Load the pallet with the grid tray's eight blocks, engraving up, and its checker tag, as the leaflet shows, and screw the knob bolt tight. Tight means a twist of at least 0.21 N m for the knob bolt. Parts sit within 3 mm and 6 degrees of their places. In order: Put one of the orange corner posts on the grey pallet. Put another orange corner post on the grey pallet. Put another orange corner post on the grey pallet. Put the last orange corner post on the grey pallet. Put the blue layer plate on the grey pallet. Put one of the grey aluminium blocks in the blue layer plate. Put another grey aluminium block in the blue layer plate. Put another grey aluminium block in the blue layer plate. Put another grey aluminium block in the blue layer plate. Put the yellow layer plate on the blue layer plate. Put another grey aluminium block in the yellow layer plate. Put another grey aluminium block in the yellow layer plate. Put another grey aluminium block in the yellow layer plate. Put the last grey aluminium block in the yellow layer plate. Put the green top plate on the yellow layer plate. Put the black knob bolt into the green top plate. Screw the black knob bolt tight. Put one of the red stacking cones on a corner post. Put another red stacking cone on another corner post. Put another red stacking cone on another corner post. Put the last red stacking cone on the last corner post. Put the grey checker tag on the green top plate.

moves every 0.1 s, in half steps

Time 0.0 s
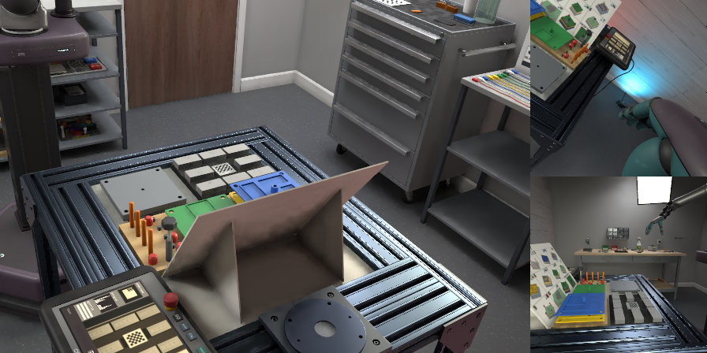C532 R352618555500600500552500415096t515488623i521606624m504606625r487607622l472604602e334535659

R498500502
B503502500
B511508500
B521515500
B531523500
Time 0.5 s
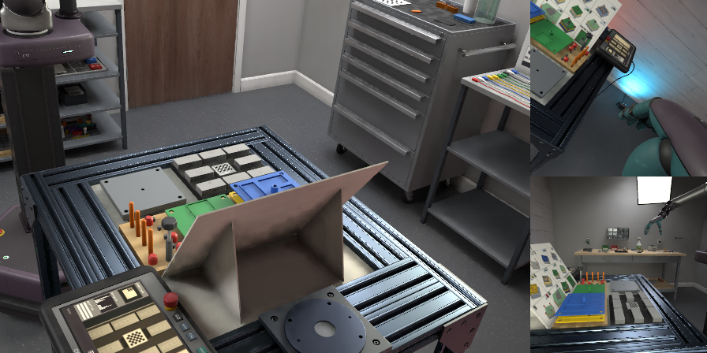C532 R356618553500600500552500415096t515488623i521606624m504606625r487607622l472604602e339535657

B539529500
R506500499 B545533501
B549536501
B551537500
B550536500
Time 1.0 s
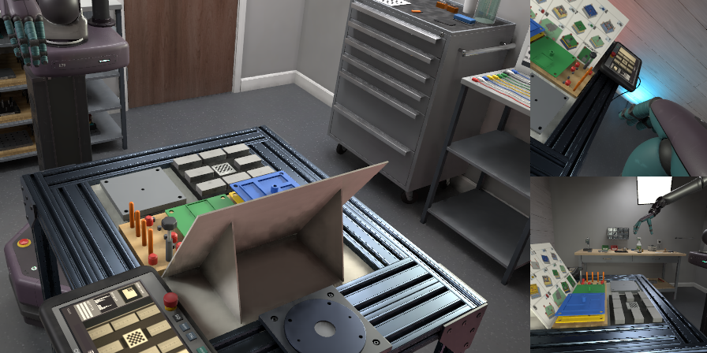C532 R389618540500600500552500415096t515488623i521606624m504606625r487607622l472604602e367535645

B547534501
B541531501
R496498501 B534525500
B526518500
B516511500
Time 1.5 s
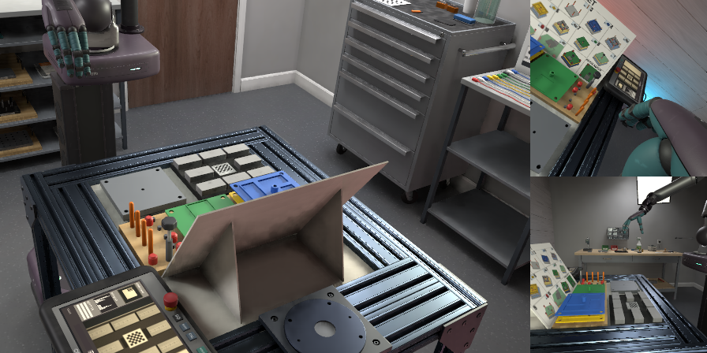C532 R412618531500600500552500415096t515488623i521606624m504606625r487607622l472604602e391535635

hold
hold
hold
hold
hold
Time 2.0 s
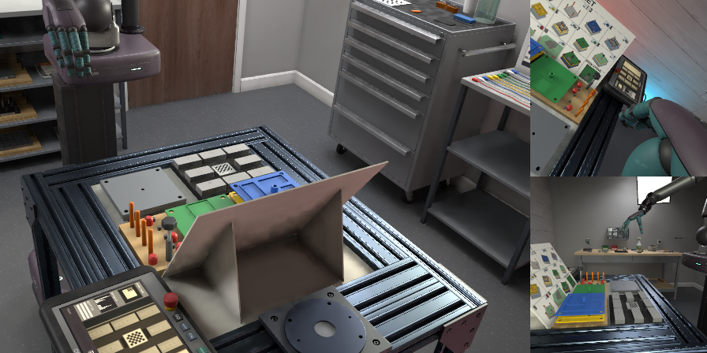C532 R412618530500600500552500415096t515488623i521606624m504606625r487607622l472604602e393535634

hold
hold
hold
R498504502
R498514502e500514500
R498528502e500530500
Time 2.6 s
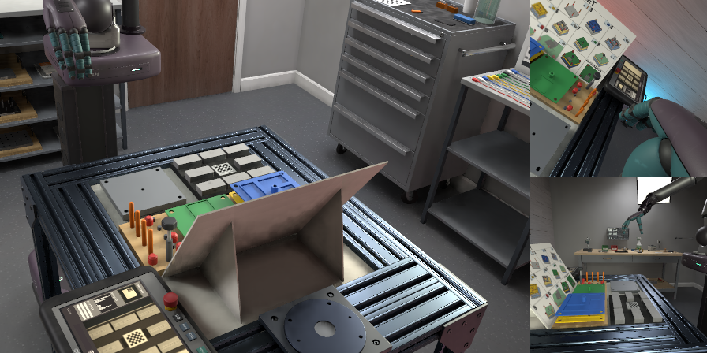C532 R412619530500600500552500415096t515488623i521606624m504606625r487607622l472604602e393535634

R500544500e500546500
R500558500e500554498
R500568500e501556494
R498564502e501556496
R498558502e500556500
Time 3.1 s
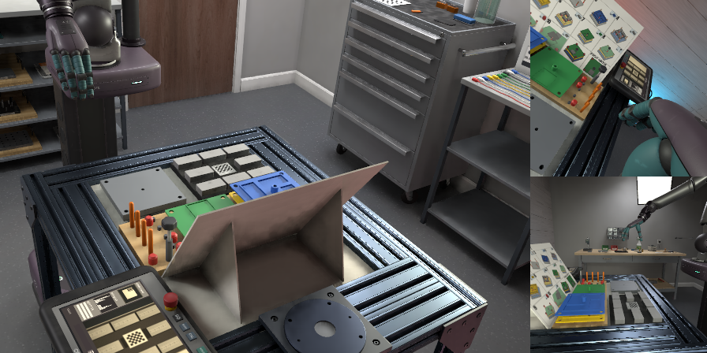C532 R412631530500600500552500415096t515488623i521606624m504606625r487607622l472604602e393545634

R498556502e500556500
R498556502e500556500
R498556502e500556500
R498554502e500556500
R500552500e500556500
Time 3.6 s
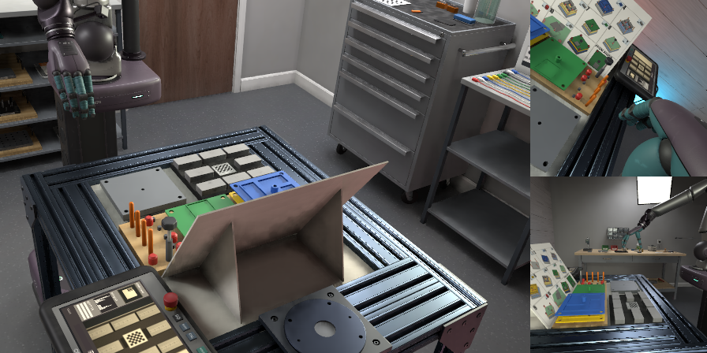C532 R412643530500600500552500415096t515488623i521606624m504606625r487607622l472604602e393557634

R500552500e500556500
R500554500e500556500
R498550502e500556502
R498540502e499552506
hold
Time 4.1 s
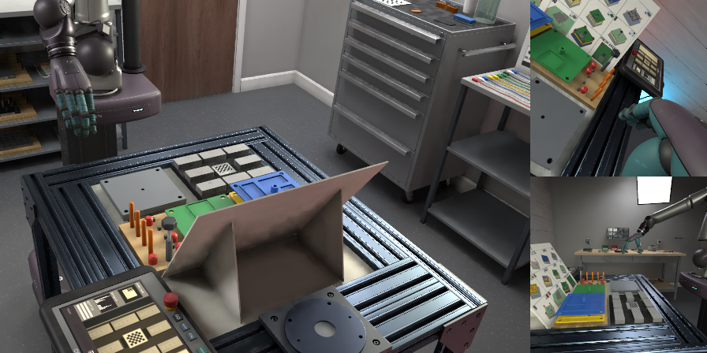C532 R412652530500600500552500415096t515488623i521606624m504606625r487607622l472604602e393568634

hold
hold
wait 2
Rr500499500
Ri501500500m501500500r500482501l500495503
Ri502500500r501452490l503467506
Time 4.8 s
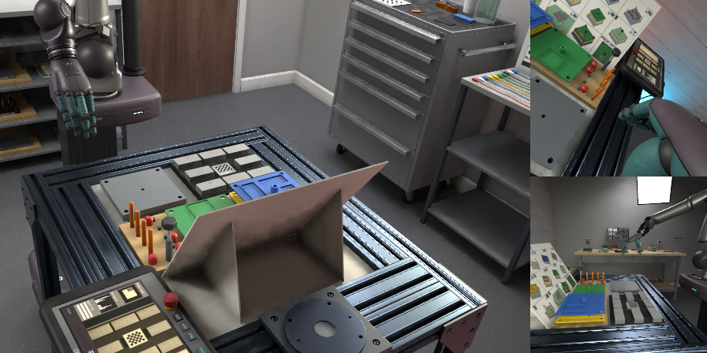C532 R412653530500600500552500415096t515488623i522605624m504606625r487597623l472602604e393570634

Rm502500500r502437461l507440489
Ri502500500r502454449l507441461
Rr502480458l503468454
Rr501497482l501493468
Rl501501490
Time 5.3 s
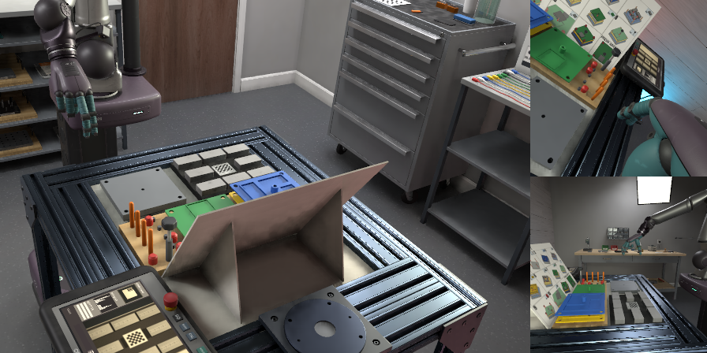C532 R412653530500600500552500415096t515488623i524605624m506606625r490540570l478539563e393570634

R500500500t500504501i500494501m500495500r500500495l500500495
R503502496500502500500t500512501i500485501m500488500l500500497
R505506493500506500500t500511501i500486501m500488500
R515512482500514500500t500513500i500489500m500488500
R524518471500524500500t500512500i500489500m500488500
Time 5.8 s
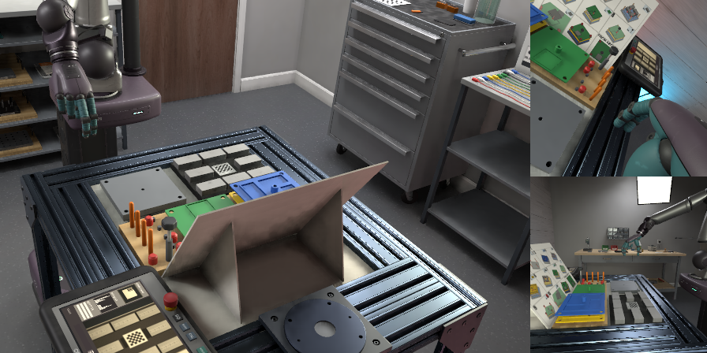C532 R413654529500600500548500412074t515502624i524589626m506592625r490540566l478539559e393570633

R536524459500532500500t500513500i500489500m500488500
R546528450500538500500t500514500i500489500m500488500
R552530447498540500500t500512500i500488500m500488500
R554528445498542500500t500510500i500488500m500488500
R552528445498542500500t500509500i500494500m500493500
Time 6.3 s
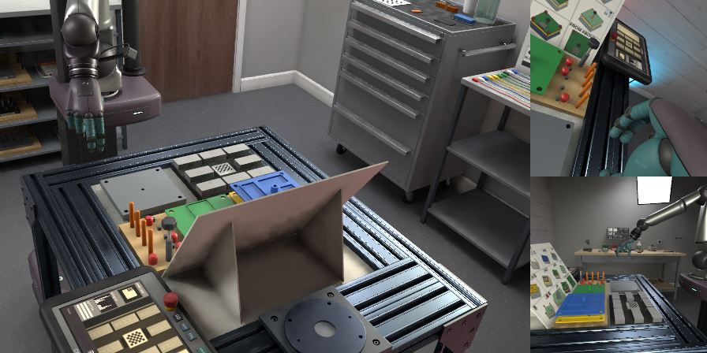C532 R422660519500600501524501403037t515520624i524570626m506573625r490540566l478539559e397571624

R550528445498542500500t500502500i500496500m500495500
R550528445498542500500t500503500m500497500
R550526445498544500500i500497500m500498500
R552528445498544500500t501512497i499493498m500494498r500501498l501501499
R552528445498544500500t500503499i500498499m500498499r500501500l501500500
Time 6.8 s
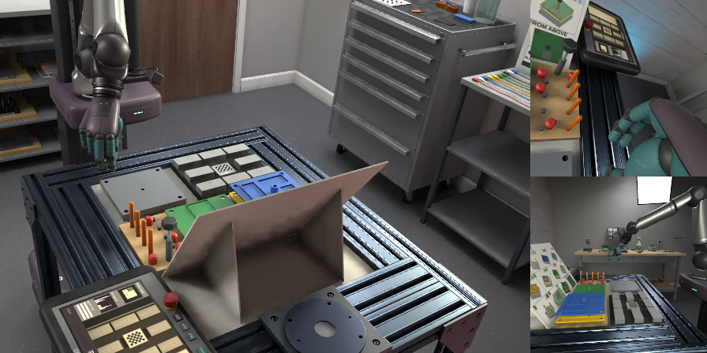C532 R433666507500600501494501400023t516528623i523565625m506567624r490540565l479539559e410574613

R552530445498544500500t499500500i500502500m501500500
R550532447498542500500m500502501r500500501l500500501
R545530452498540500500t500497501
R540526457498536500500
R533520466498528500500
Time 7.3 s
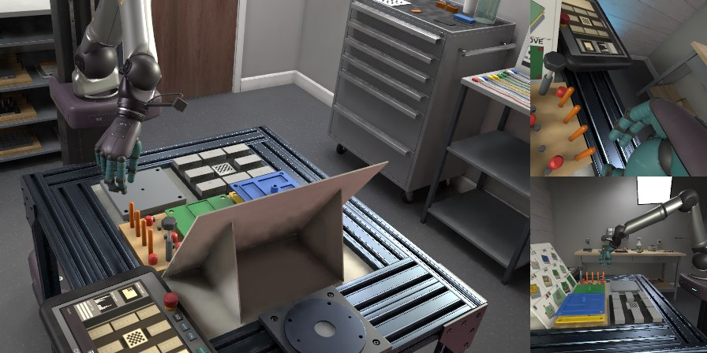C532 R443672497500600500467500406028t515525624i524568625m506568625r490540566l479539560e427583603

R523514477500520500500
R514508488
hold
hold
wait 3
R496498499
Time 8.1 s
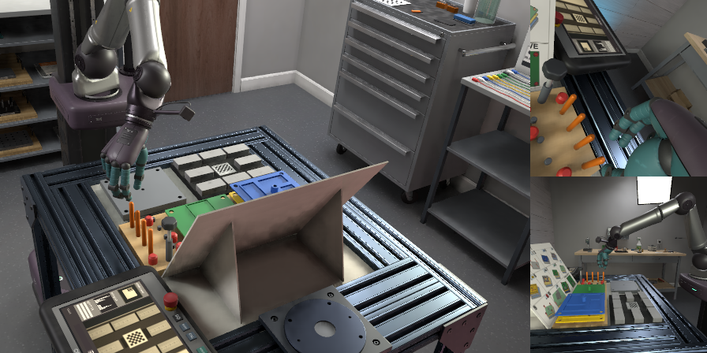C532 R445674494500600500461500408028t515525624i524568625m506568625r490540566l479539560e432587600

R494498501
hold
R496498501
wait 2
R498500502
R498502502
R499510504
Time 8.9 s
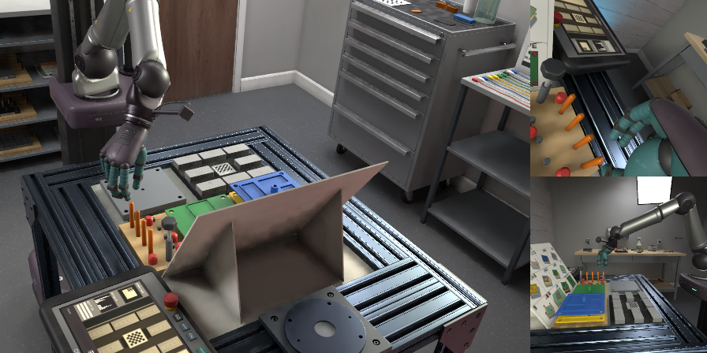C532 R445674494500600500461500408028t515525624i524568625m506568625r490540566l479539560e431587600

R501516504
R501524506
R501528506
R501532504
R500532502500502500500
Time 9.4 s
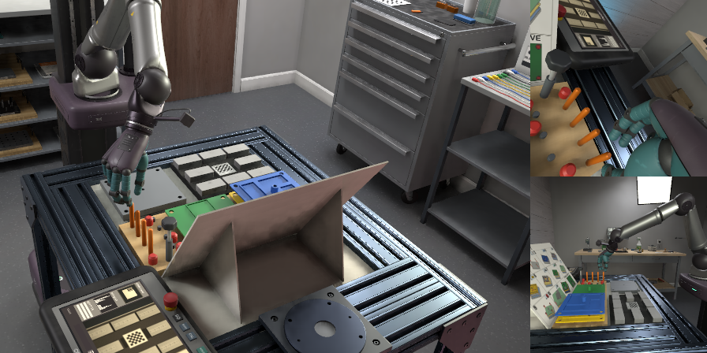C532 R445678495500600500461500408028t515525624i524568625m506568625r490540566l479539560e433588599

R500528502
R498524502
R498518502
R498512502
R498506502
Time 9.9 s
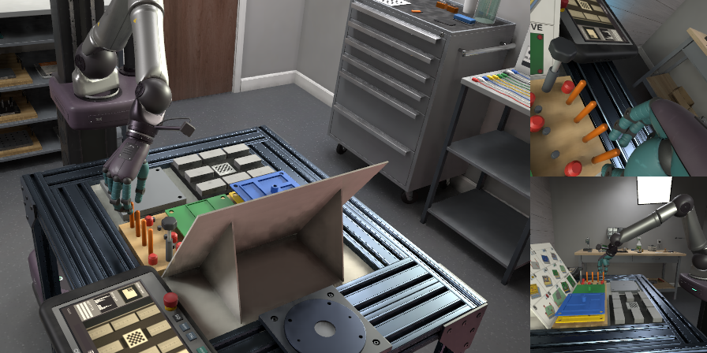C532 R445683495500600500460500408028t515525624i524568625m506568625r490540566l479539560e435590598

hold
hold
hold
Rt500505500i500495500m500495500
hold
Ri500495500
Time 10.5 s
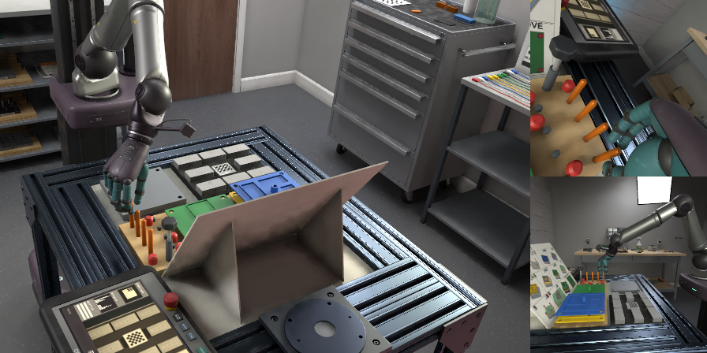C532 R445684495500600500460500408020t515529624i524564625m506564625r490540566l479539560e435590598

Rt500504500i500495500m500495500
Rt500503500i500495500m500495500
Rt500503500i500495500
Rt499504500i500494500m500495500
Ri500495500m500495500
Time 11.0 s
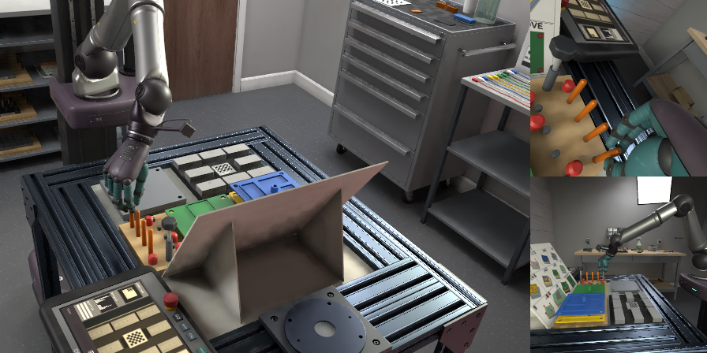C532 R445684495500600500460500408009t515534624i524557626m506557625r490540566l479539560e435590598

Rt500504500i500494500m500495500
Rt500504500i500494500m500495500
Rt500502500m500495500
Rt501510497i499495498m500496498r500500499l500500499
Rt502520492i497492496m500492495r500500497l500500497
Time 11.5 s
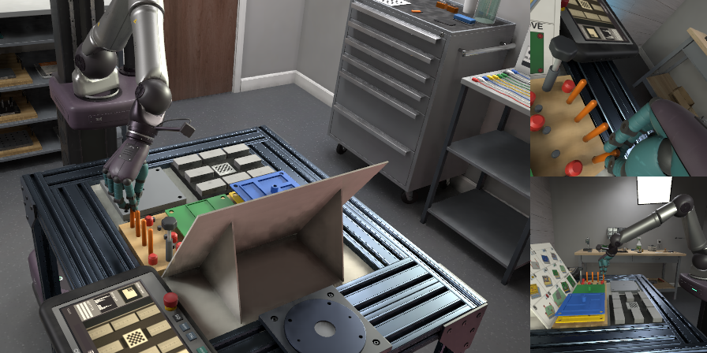C532 R445684495500600500460500408001t515536624i524551626m506553626r490540566l479539559e435590598

Rt503528487i496489494m499489492
Rr500500497l501500497
Ri497486494m499485492r500500497l501501498
Rt503524489m500486493l501501498
Rt501514495i499492497m501491496r500500497l500500498
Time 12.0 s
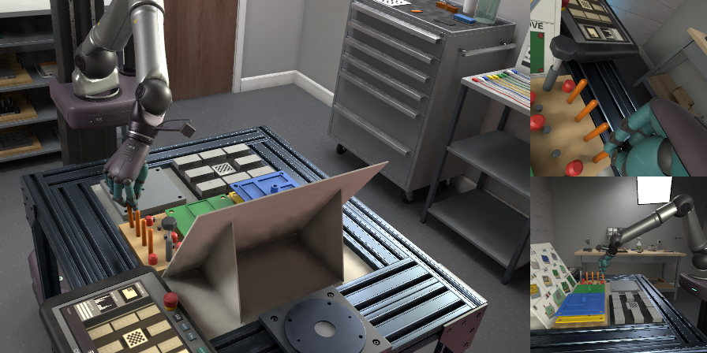C532 R446684495500600500460500408000t516547621i525550625m504545621r490540561l479540555e435590598

Rt501506498i498494497m502500500r500500497l500500498
Rt500503499i497495498m501501501l500500498
Rt500506498i497493498m501499500r500501497l500501498
Rt500504498i498495498m500501500r500500499l500500499
Rt499494501i499504500m501508502r500500502l500500502
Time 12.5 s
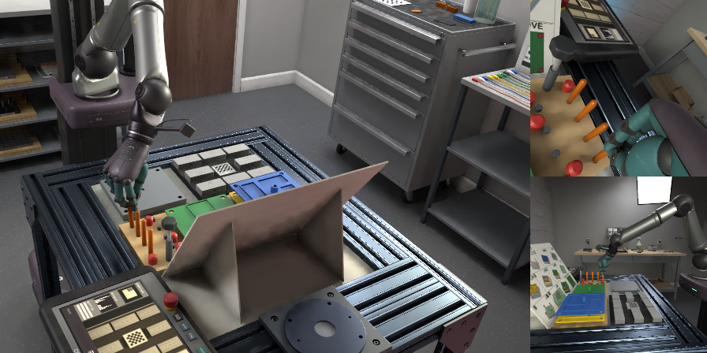C532 R445684495500600500460500408000t517546621i524551626m506548623r490541558l479541552e435590598

Rt499483503i500512500m501517502r500499504l501499506
Rt498479503i499513500m501519502r500500507l500499506
Ri500517500m500518501
Ri500515500m500515502
Ri499513500m501512502r500500502l500500501
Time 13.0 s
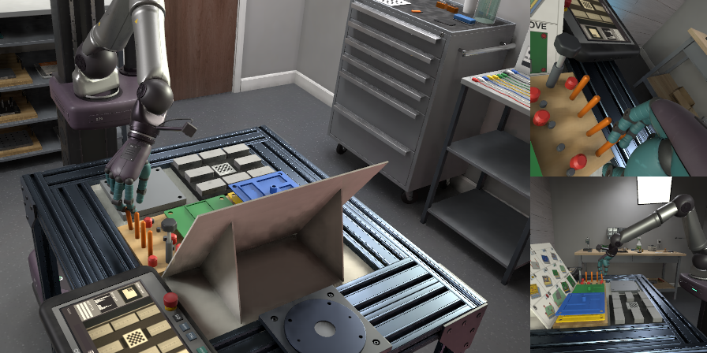C532 R446684496500600500461500408026t515526624i524565624m506568624r490540565l478539559e435590598

Ri499512500m501510502
Ri499511501
Ri499511501
Ri499511502m502505502
Rm502504502
Ri499511502
Ri499511502m502503501
Rm502503501
Rm502502501
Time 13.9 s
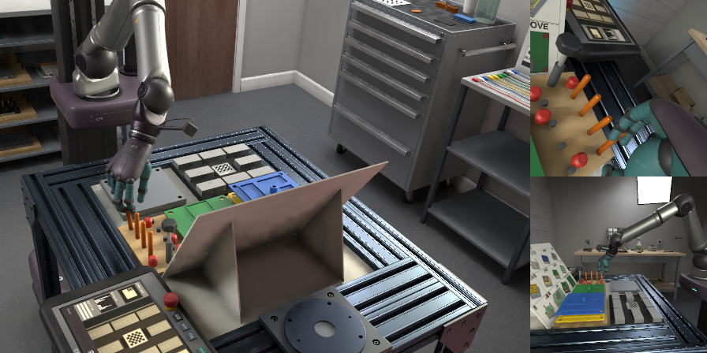C532 R447684496500600500461500408029t515525624i524567625m506570625r491540566l478539559e436590598

Ri499512502
R490498499m502502501
R492498501m502502501
R491498505m502501501
R493496505
R493492507m502499500
R495486505
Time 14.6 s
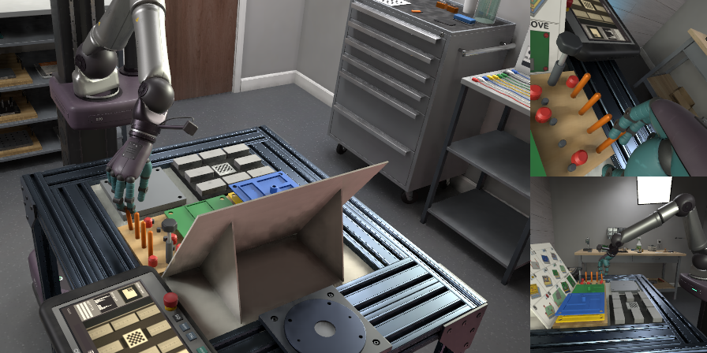C532 R447683497500600500461500408032t515525624i524571626m506572627r491540566l478539559e435589600

R495480503i498508500m502497499
R496474501i498506500m502496499
R496468499m501495498
R494466499i498502500m501495498
R494470499i499501500
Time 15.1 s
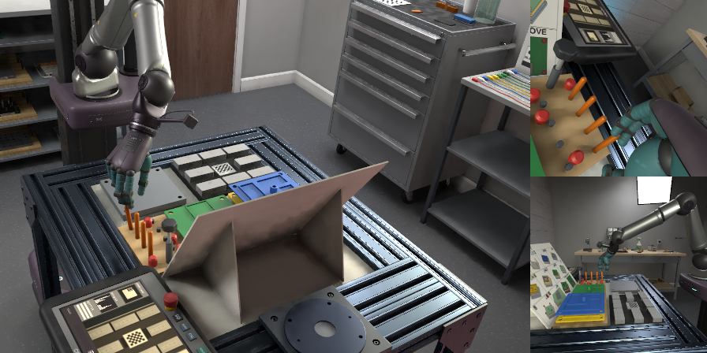C532 R447679498500600500460500408032t515525624i523576626m508568625r491540566l478539559e434588601

R496476499i500496499m499500500
R496478499i501493499
R496484499
R496488499i501496500
hold
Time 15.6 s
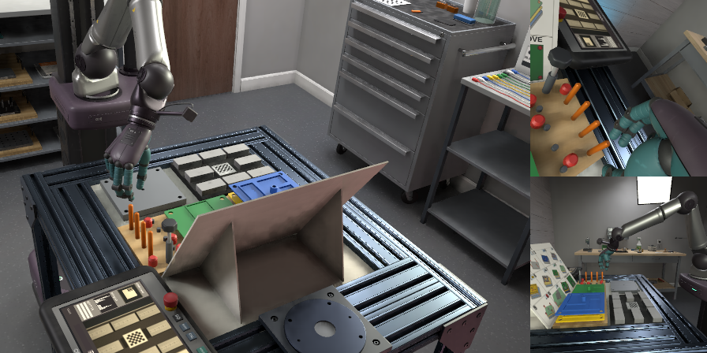C532 R446675498500600500460500408029t515525624i524569625m507568625r491540566l478539559e433587602

hold
hold
R498498502
hold
hold
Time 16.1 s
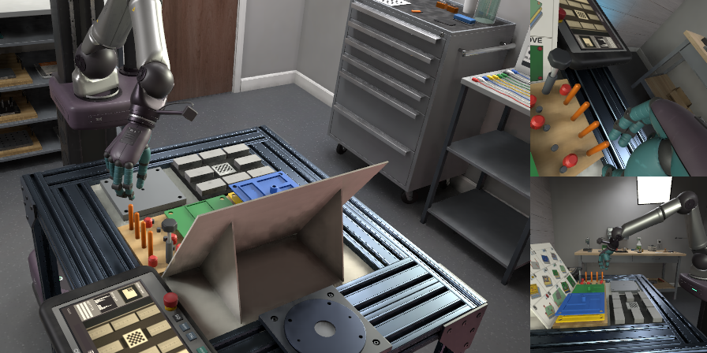C532 R446675497500600500460500408029t515525624i524569626m507568625r491540566l478539559e433587602

hold
hold
hold
hold
Rt500496501i499506501m499496497
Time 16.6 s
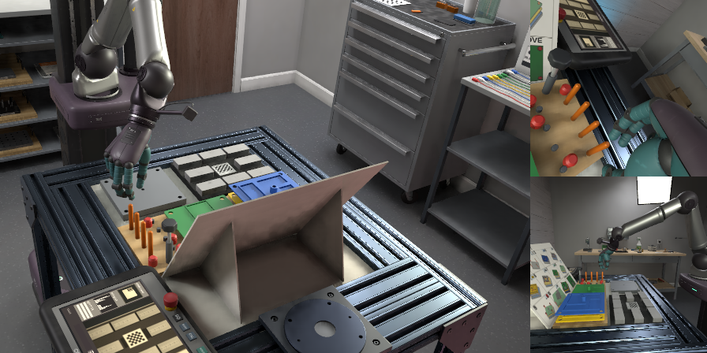C532 R446675498500600500460500408029t515525624i524568626m507568625r491540566l478539559e433587602

Rt500484502i497519502m498483485
Rt500471501i496530500m499475465
Rt501468498i494529497m501481456
Rt501477497i494520496m501493466
Rm501500484
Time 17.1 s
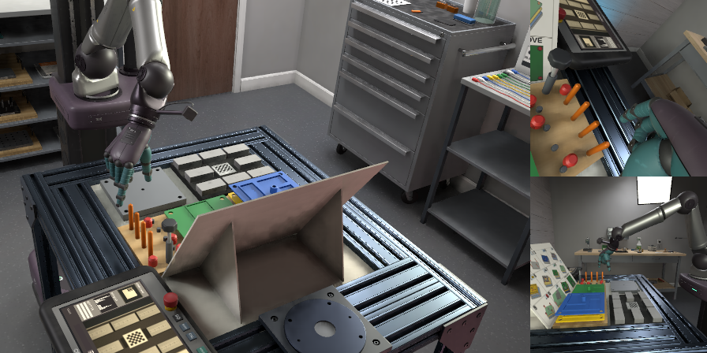C532 R446675498500600500460500408066t515492624i518603625m506543580r491540566l478539559e433587602

Ri498503499m500500494
Rm500500498
Rt500506501i500493502
Rt500516501i500483501
R496500499
R497500495t499512500i499488500
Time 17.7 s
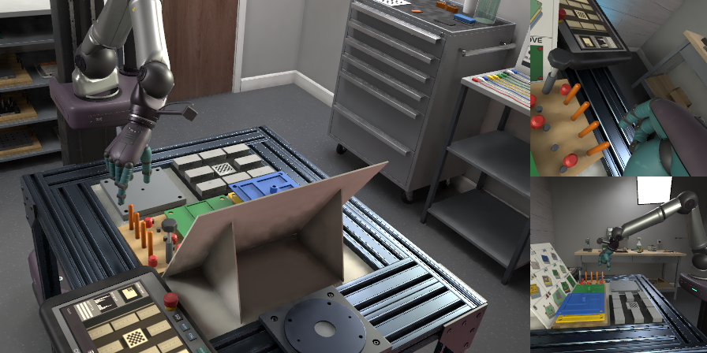C532 R446675498500600500460500408051t516501624i516590625m506544574r491540566l478539559e433587602

R497500493498500500500t499512500i499488500
R495500491t500514500i500486500
R493500491t500513500i500488500
R493500491t500511500i500488500
R493500489t500509500i500495500
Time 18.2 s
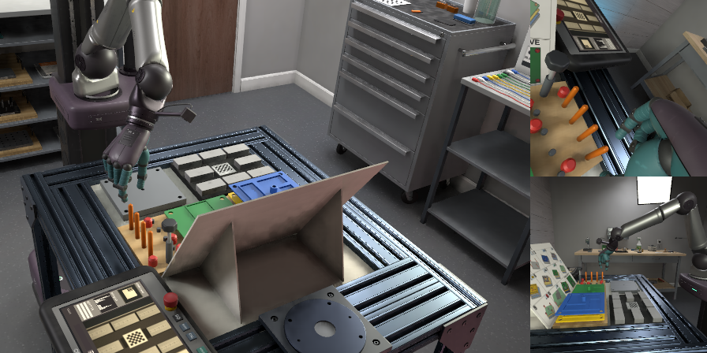C532 R446675496500600499460499408026t515518624i515574625m506544574r491540566l478539559e433587601

R495502489t500508500i500495500
R495504489500498500500t501500500i500496500
R497508492t501509498i501486497m500500498r500500498l501500499
R497510493t500505499i500495499m500500499r499500500l501500500
R497516495t501516496i502487496m500500498r500501498l500500498
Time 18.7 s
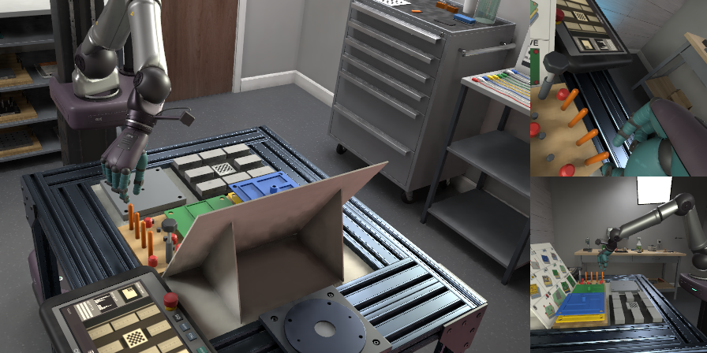C532 R445676494500600499461499408009t516529623i516561624m506544573r490540565l479539559e433588599

R496522497t500501500i500500501m500500501r500500501l500500501
R494526499t499495502i499506502r500500501
R494528499m500500502
R496526501
R496522501t500498500
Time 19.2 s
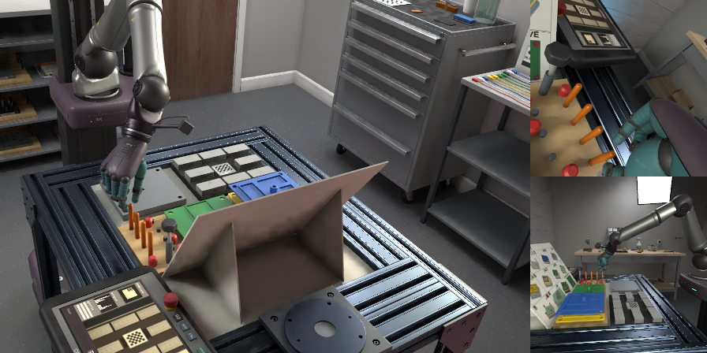C532 R445682493500600499461499408014t514527625i515567626m506544574r490540566l479539560e435590597

R498516502
R498512500
hold
hold
hold
